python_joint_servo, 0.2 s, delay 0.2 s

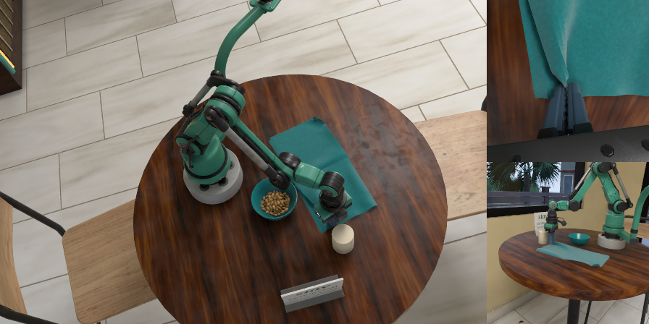R joints -5 35 148 0 90 32, 320 30 764, 0 0 -100, 44 90 0, 2. Camera 560 -387 1866, -39 35 -85, 84 52 -17
arm.servo_j([-0.092, 0.615, 2.583, 0.003, 1.572, 0.550])
arm.gripper.move(0.002)

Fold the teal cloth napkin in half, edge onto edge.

arm.servo_j([-0.103, 0.550, 2.505, 0.003, 1.572, 0.561])
arm.gripper.move(0.000)
